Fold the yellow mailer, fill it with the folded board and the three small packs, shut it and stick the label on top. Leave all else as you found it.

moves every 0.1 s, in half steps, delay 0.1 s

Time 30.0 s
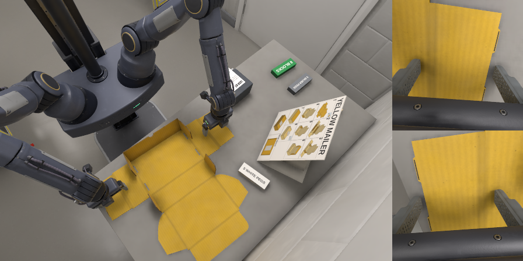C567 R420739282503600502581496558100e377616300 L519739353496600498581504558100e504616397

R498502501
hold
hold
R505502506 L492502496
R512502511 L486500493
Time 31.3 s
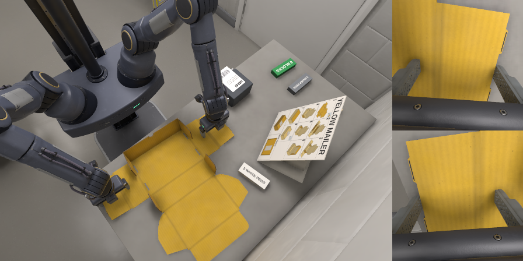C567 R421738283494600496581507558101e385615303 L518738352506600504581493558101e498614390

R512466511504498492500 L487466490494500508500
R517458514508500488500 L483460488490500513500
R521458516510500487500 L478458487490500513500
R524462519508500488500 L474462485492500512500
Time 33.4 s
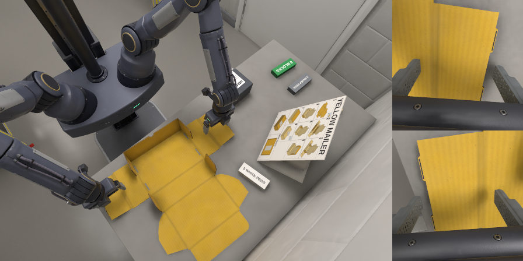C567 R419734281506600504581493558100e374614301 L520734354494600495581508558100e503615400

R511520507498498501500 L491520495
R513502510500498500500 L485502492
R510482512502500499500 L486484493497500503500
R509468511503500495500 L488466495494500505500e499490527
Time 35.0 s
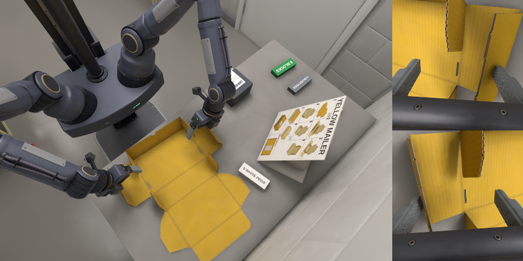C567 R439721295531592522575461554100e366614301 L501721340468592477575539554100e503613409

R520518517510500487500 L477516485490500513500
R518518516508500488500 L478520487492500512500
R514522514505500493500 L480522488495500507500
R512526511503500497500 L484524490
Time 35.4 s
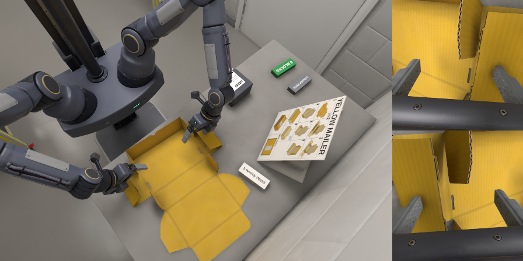C567 R444724298540587528571452552100e365619296 L496724337461587471571549551100e508618408

R506516508 L489514493
R501506504 L494504499
hold
hold
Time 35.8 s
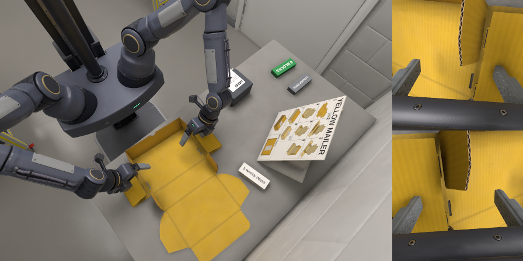C567 R445728300540587529570450551100e367621294 L494728335460587471570550551100e509620406

L498500501
R497496500500500500500 L503498503
R495486497498500501500 L511490509502500499500
R484478490494500508460 L525482518506500492460
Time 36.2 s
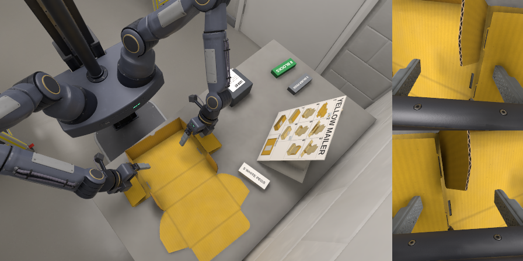C567 R445728300540587529570451551100e367621294 L494728335460587471570550551100e509620406

R466476479485500520460e508462535 L543478532513500481460
R452482467477500532460e524456545 L556484542521500469460
R443498459469500544500e547460547 L561498548529500457460
R443508459466500547460 L560508544534500453460
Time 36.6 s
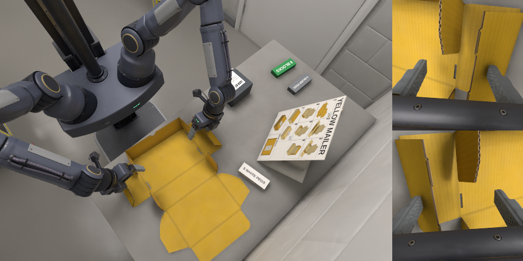C567 R439724295528594520576466555093e369614301 L503724342471594479576535555076e504614407

R455510468471500537460 L545510532528498461468
R472508479481500524460 L527508519518500475460
R486504493492500512460 L511504509510500487460
R496500498498500504465 L503502503503500495467
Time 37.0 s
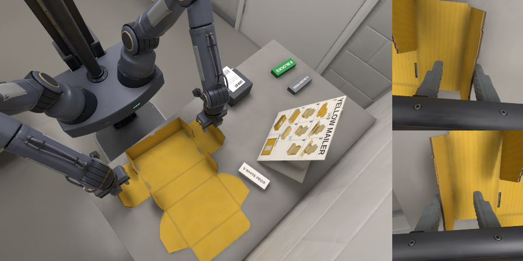C567 R429725288502600501581498559035e379609308 L513726349497600498581503559033e496609399

R498500501
hold
hold
hold
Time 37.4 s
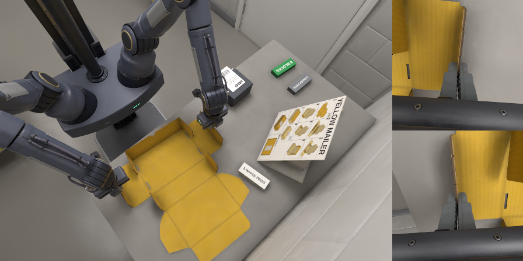C567 R428726287498600499581502558002e380609308 L514726349501600501581499559002e495609398

hold
R506488508 L492488496
R506478508 L491476495
R509466511 L488466492
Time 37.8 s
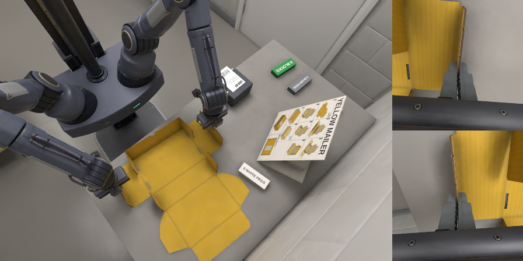C567 R428725288498600499581502558002e380609309 L514726350501600501581498559002e495609398

R513458513 L484458490
R521454516 L477454485
R525456521 L473456481
R530460524 L468460477
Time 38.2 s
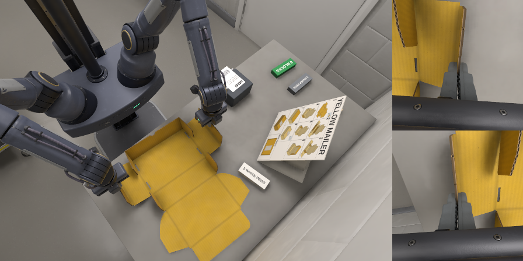C567 R430717289498600499581503558002e377606312 L512718348502600501581498559002e491605402

R536464527 L463464474
R538470530 L459470472
R543476532 L456476469
R541486534 L457486471
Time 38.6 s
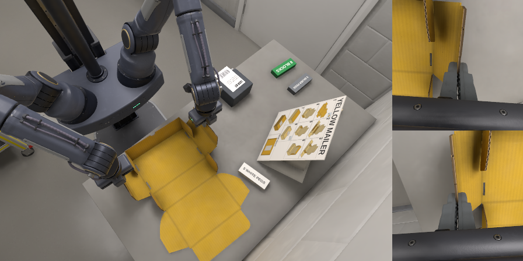C567 R436709293497600498581503558002e378604315 L506709344502600502581497559002e488603403

R538494530 L460492471
R529502525 L467500476
R520506517 L477506482
R508510509 L492508494
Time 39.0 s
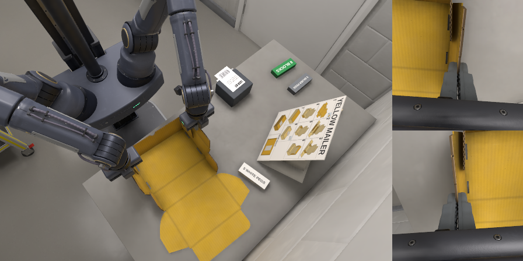C567 R443705298498600499581502558002e381604317 L499706339501600501581498559002e486602401

R496512501 L504512502
R478516490 L519516513
R466522479 L531522521
R461530475 L535528526
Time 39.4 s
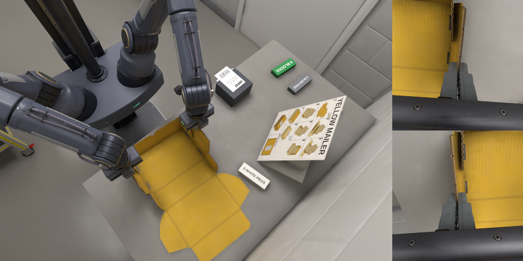C567 R442705297499600499581501558002e380604317 L500706340501600501581499558002e486602402

R468532480 L531532521
R476530486 L521530516
R486524493502498496534 L512524508497498503534
L503514503
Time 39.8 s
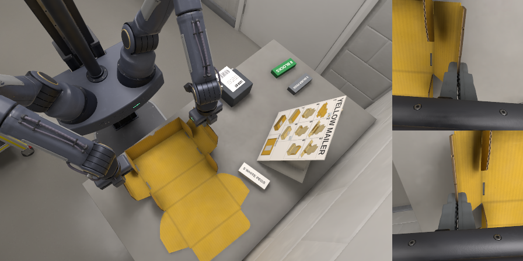C567 R434710292498600499581502558002e377604315 L508711345501600501581498558002e488603403

hold
hold
R500502503
hold
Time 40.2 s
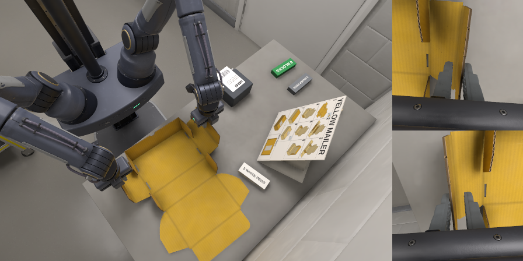C567 R434712291499600499581501559025e377605314 L509713346501600501581499559020e489604403

L498498501498500501500
hold
hold
hold
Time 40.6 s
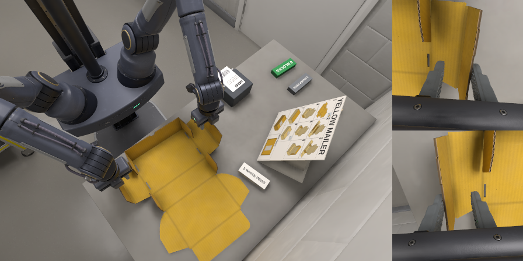C567 R434712292500600500581500559036e377604314 L509712346500600500581500559036e489604403

R502484499 L493484504
R506468492500496500540 L487468506500500500540
R515456487503480500540 L466458510499500498540
R524456482506460501540 L443458513495500497540
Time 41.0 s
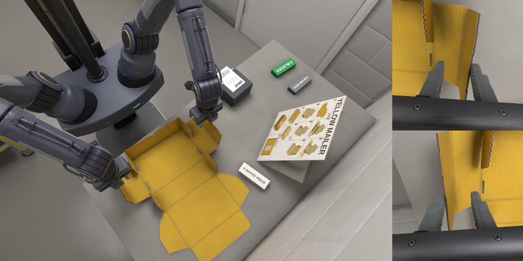C567 R436706290500600500577500564036e375604315 L505707347500600499581500559044e486601407

R533470480509436498540 L417470510493500495540
R539486478510420497540 L397486505492500494540
R542496475512410498535 L388500497489500493537
R543498477510408499500 L390506490488500492500
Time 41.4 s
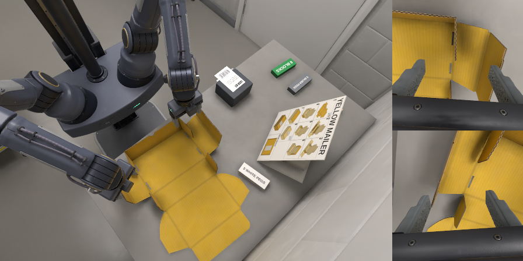C567 R443702286499600507540494592076e377607310 L488703348504600494581500559095e480598413

R542498478510408497500 L392512483488500492500
R542500478510408497500 L394520476487500490500
R540508477509414498500 L414534478488500492500e484502443
R542518478509426498500 L439546483492500496500e486506436
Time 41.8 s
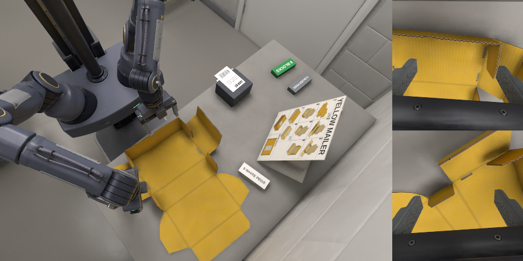C567 R453702280493599513466485593100e388620299 L464708343513598484581499559110e473596406

R543542483507446499500 L467546491494500499500
R538560486503468500500 L486538499
R528556493 L496520501
R517542496499496498500
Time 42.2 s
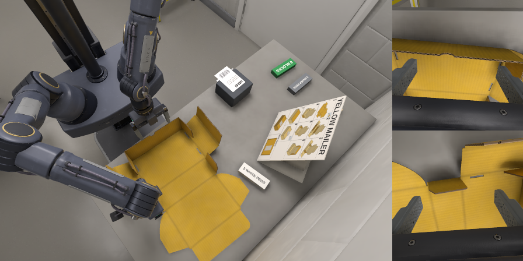C567 R460712276489598514443482580100e396629295 L459716341513597482581500559110e471597398

R507522499
hold
hold
hold
R500504503 L500508503
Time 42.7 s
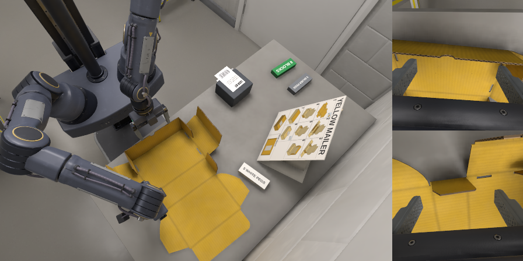C567 R462716276489598514442483580100e399633294 L459716341513597482581501559110e471597397

R500512503 L500516503
R498522501 L498522504
R497528503 L497524503
R497532503e501520489 L498520501
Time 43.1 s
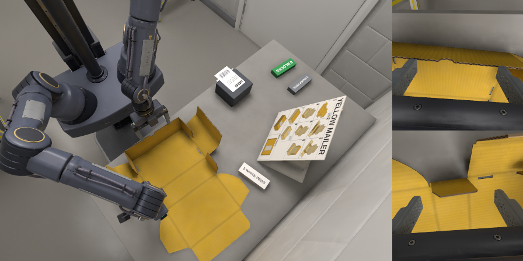C567 R462719276489598514442483580100e399634294 L459719341513597482581501559110e470598394

R497532503 L500512503
R500526503 L502510499
R501516502 L506510495
R500508500 L509510489
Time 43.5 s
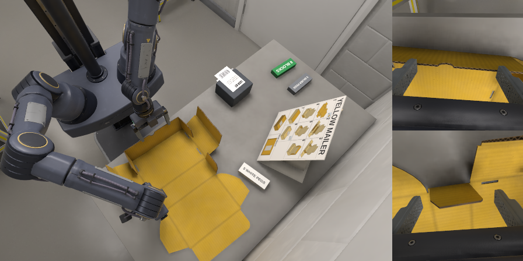C567 R462725276490598514442483580100e400637292 L459721342513597482581500559110e469598392

L513510484
L514510483
R500498503500502500478 L514514483
R500500503 L511516485
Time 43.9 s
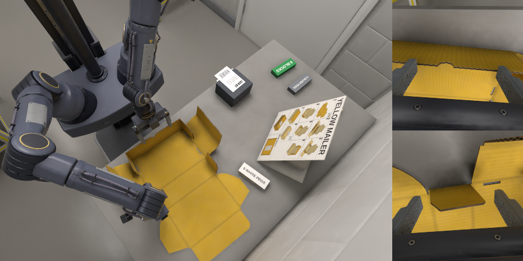C567 R462727276490599514442483580100e400638292 L461720339513597482581500559110e471599391

R500500500 L508518491
hold
hold
hold
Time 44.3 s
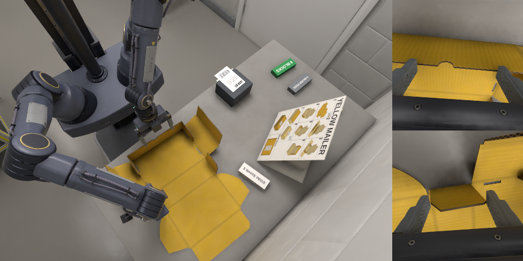C567 R462727276490598514443483580078e400638292 L463720337513597481581500559110e471600390

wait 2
R498500504
R495498507
R495496507
R494494508
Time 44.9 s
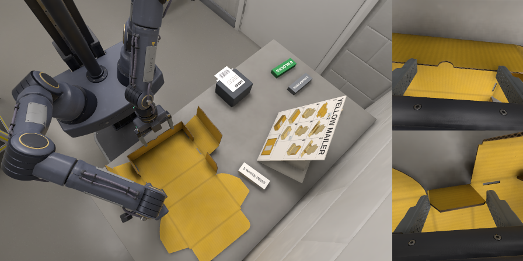C567 R462727277490599514443483580078e400638292 L463720337513597481581500559110e471600390

R492488512
R490484516
R487480522500500500500
R482478525500500500500
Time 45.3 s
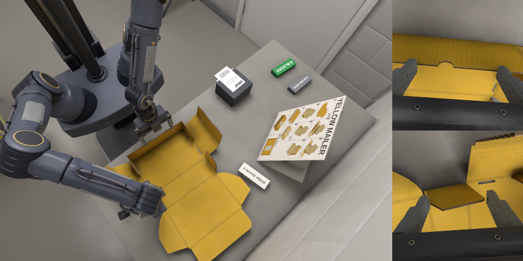C567 R460724278491599513443484580079e398635293 L463720337513597481581500559110e471600390

R479480531497500497500
R477484535495500497500
R472488539495500497500
R469490544495498497500
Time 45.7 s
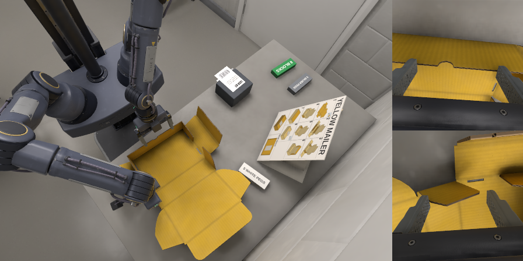C567 R456719284495600507442492581079e391625296 L463720337513597481581500559110e471600390

R468498545495498497500
R468502545495500497500
R468508545499500498500
R469512544
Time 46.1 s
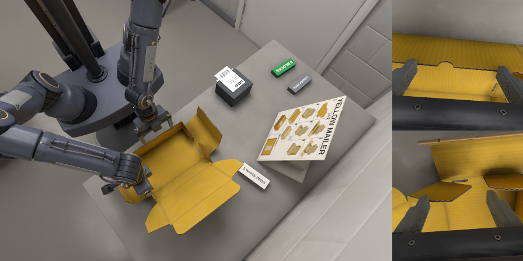C567 R451718292500600501442499581078e385618301 L463720337513597481581500559110e471600390

R472516539
R476520533
R479522528
R482522523
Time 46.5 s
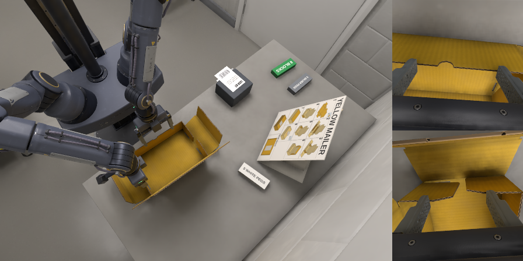C567 R446720299499600501442499581078e384615302 L463720337513597481581500559110e471600390

R486522514
R491522508
R495522504
R497524503
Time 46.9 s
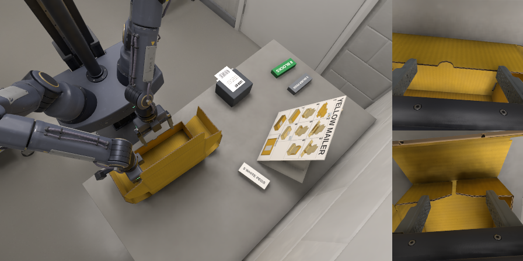C567 R444721301500600501442499581077e383615303 L463720337514597481581500559110e471600390

hold
hold
L504502505501500502500
L511482509501500502460
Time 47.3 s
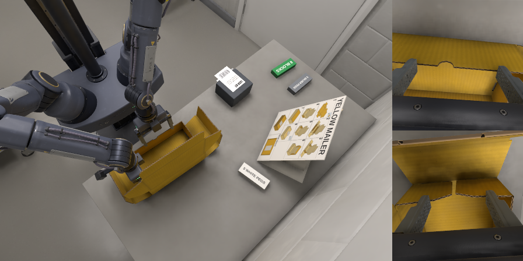C567 R444721301499600501442499581077e384615303 L463720337514597481581500559110e471600390

L535452517499500498460
L559432524495502497460
L588436531493500498500
L609452534490500498500
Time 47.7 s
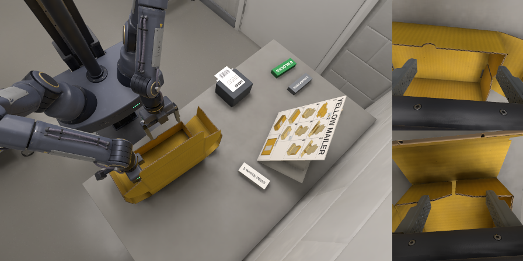C567 R444721301499600501442499581076e383615303 L475708342514596478581501558098e476597409

L621466532489500499461
L623478532489500499500
L629486533489500499500
L629492530489500499500
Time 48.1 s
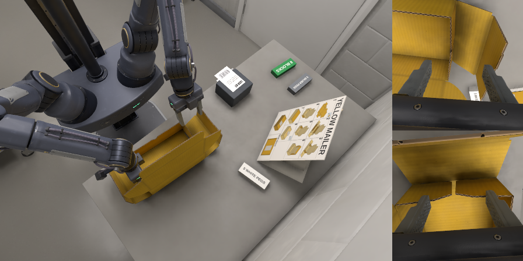C567 R444721301499600501441498581076e383615303 L501703349514594470581506558063e477597424

L624500521488500502500
L610508510490500503500
L582512502493500504500
L556512498495500504500
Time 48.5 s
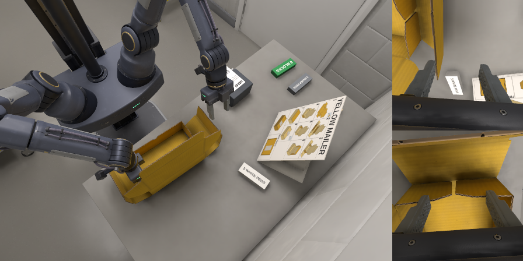C567 R444721301499600501441498581076e383615303 L523704352512592463581512558059e482599424

L526506497
hold
L499500498
hold
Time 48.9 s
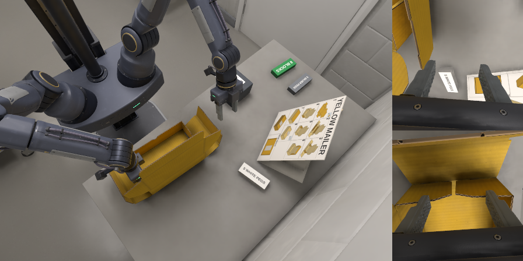C567 R444722302499600501442498581076e383615303 L528705352511592462580514558059e487601423

hold
hold
L499500498
L497502497
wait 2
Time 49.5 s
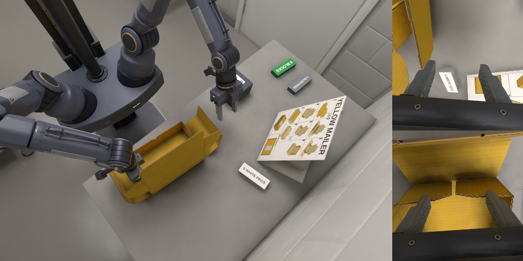C567 R444722302499600501441498581076e383615303 L528705352511592462581514558059e487601422

hold
L499520498
L497546497
L498574494
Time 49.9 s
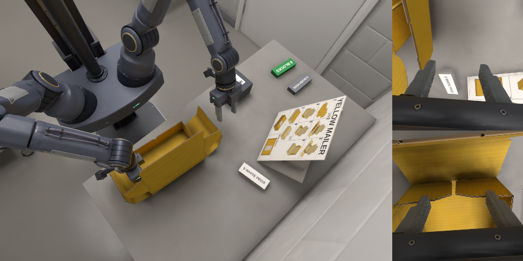C567 R444721302499600501441498581076e384615303 L528708351511592462581514558059e488601422

L498590494
L496580495500502500500
L493558495
L481530487
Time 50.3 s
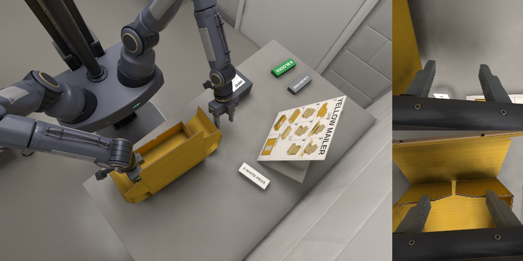C567 R444722302499600501441498581076e383615303 L527725350510592462581514557059e497608414

L469510479498500501500
L468490477494500508500
L472480482488500517500
L472476482485500520500
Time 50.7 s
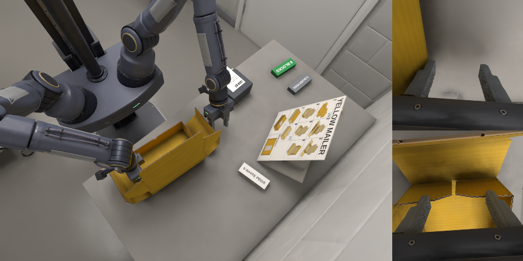C567 R444722302499600501441498581076e384615303 L522726346507591459580519556059e499609411

L469480479485500520500
L467484476485500520500
L465488474484500521500
L463492474484500521500
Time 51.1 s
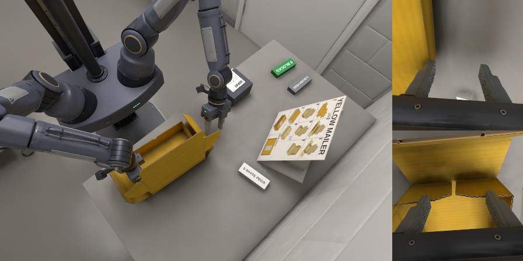C567 R444722302499600501442498581076e383615303 L515723342494586450576537554059e503612419

L461494472485500520500
L457482471490500513500
L453472469
L456480469
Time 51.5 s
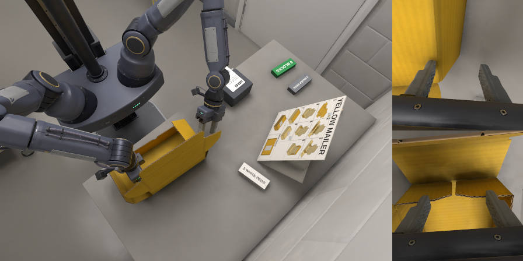C567 R444721302499600501442498581076e383615303 L507720336484580442571550550059e507617423

L463498474500502500497
L469510479503502497500
L471516480505500493500
L476522484507500489497
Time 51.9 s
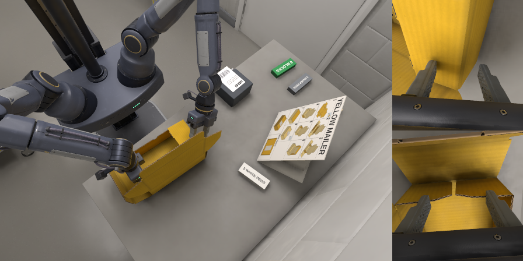C567 R444721302499600501442499581076e383615303 L499720330486581444572548550056e504613414

L484526490511500485500
L491522495515500480497
L496516498518500475500
L499512498521500472497
